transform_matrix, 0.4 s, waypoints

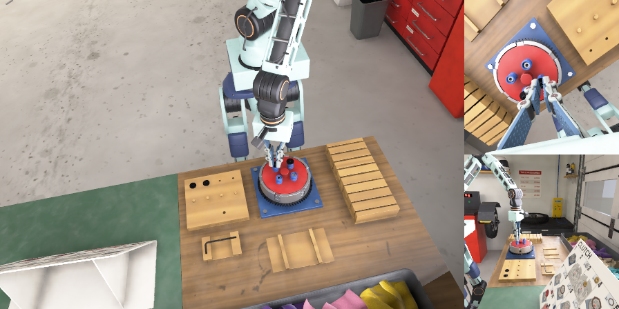R 440 -32 124, 0 0 -100, -41 -91 -1, 8. Base. Camera 1024 -134 903, -63 -2 -77, 13 98 -13
matrix: 0.914 -0.406 0.002 0.440 -0.406 -0.914 0.005 -0.032 0.000 -0.005 -1.000 0.124; gripper: 0.008
base: 0.000 0.000 0.000

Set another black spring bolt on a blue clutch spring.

matrix: 0.825 -0.565 0.003 0.440 -0.565 -0.825 0.004 -0.032 0.000 -0.005 -1.000 0.123; gripper: 0.020
